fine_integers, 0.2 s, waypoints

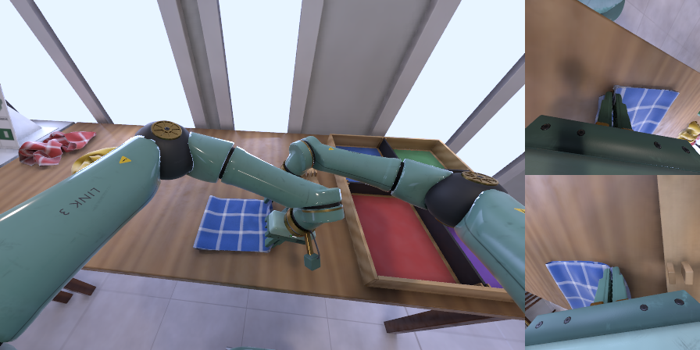R 545 16 22, -7 43 -90, 6 -90 -44, 3. L 402 2 22, 0 44 -90, -9 90 44, 4. Base. Head 5 45. Camera 191 7 494, 70 6 -71, 9 -100 0
54543,1633,2194,-26901,-1019,712,337,40231,204,2152,-1448,30400,7008,425,0,0,0,855,7871

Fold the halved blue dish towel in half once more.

54624,819,2289,-26891,-1017,711,1637,40324,-610,2147,-1446,30408,6997,1625,-1,-17,1,871,7884
